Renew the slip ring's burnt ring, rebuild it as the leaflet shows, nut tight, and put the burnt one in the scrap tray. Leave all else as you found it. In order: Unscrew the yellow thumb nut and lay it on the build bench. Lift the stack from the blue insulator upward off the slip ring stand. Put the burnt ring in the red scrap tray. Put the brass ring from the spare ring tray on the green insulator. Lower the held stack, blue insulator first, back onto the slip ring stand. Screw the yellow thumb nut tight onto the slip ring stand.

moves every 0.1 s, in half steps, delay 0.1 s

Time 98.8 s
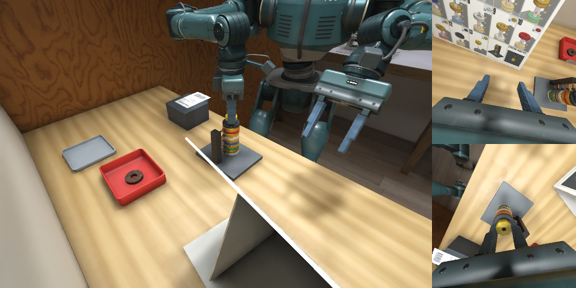C538 R508579376500600499492499400029e473531441 L551568332458581460430499572060e648530367

R502500501500598500500
R502500501500578500500
R502500501500544500500
R502500501500516500500
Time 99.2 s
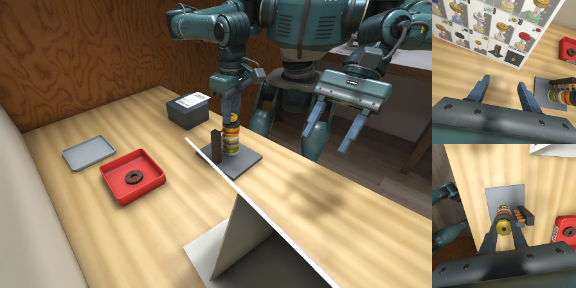C538 R509579376499600499433499426029e473531441 L551568332458581460430499572060e648530367

hold
hold
R502500501500500500514
R502500501500500500510
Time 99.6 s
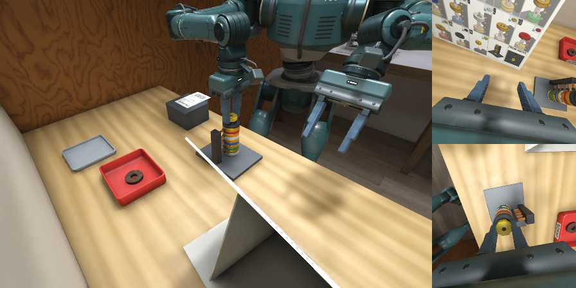C538 R509579376500600499431499427034e473531441 L551568332458581460430499572060e648530367

R500500500
hold
R498500499500494500500
R500500500500470500500
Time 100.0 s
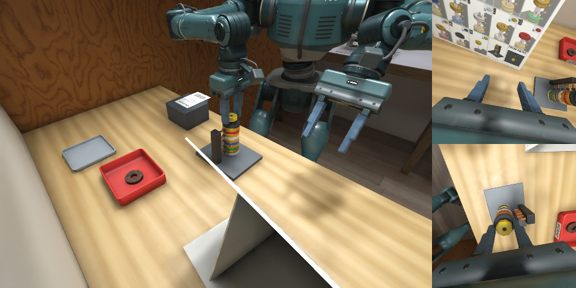C538 R509579376499600499432499427039e473531441 L551568332458581460430499572060e648530367

R500500500500442500500
R500500500500414500500
R500500500500396500500
R500500500500388500500
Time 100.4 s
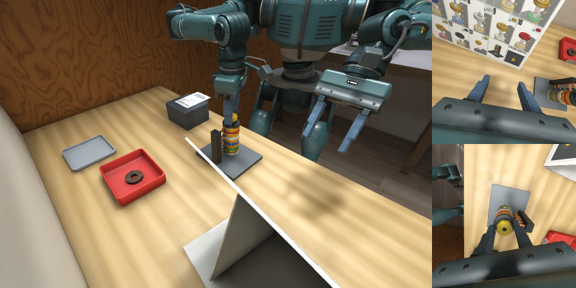C538 R509579376500600499482499402039e473531441 L551568332458581460430499572060e648530367

R500500500500386500500
R500500500500384500500
R500500500500384500500
R500500500500384500500
